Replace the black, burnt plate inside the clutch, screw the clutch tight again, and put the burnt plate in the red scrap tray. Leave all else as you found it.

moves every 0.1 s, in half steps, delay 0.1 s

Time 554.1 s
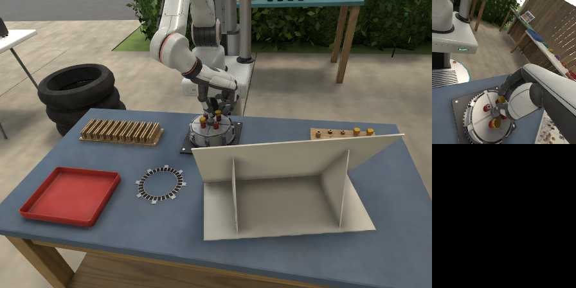C540 R494631456500600500588499547020t521546676i533587678m509587678r486557594l470555585e479527529

R499498502t500501500i500495500m500494500
Rt500501499i500499499m500498499
Rt501513496i499494498m500494497r500500498l500500498
R499498502t502525492i498490496m499490495r500500496l501500496
R499498502500506500500t503532488i497486495m499486493r500500496
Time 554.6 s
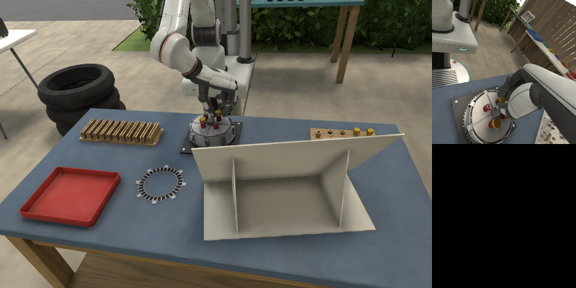C540 R494631455500600500588500547012t522549676i534582678m509583678r486557592l470555583e479527529

R501496504499538502500i497486495r500500496l501501496
R501496504499574502500i497485495r500500496l501501496
R501496504498590501500r500501496
R499496504498594499500r500501496l500501497
R501496504496594501500r499501496l500501497
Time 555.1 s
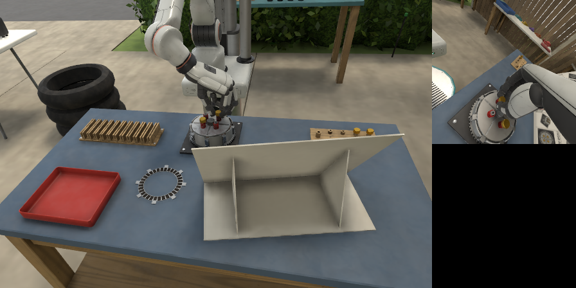C540 R494631456499600501600501496010t521550676i533581678m509582677r486557586l470556577e479522540

R501496504496594501500
R501496504496586501500r499501497l500501497
R501496504495582503500
R501496504495568503500
R499496502497554503500r500502499l500501499
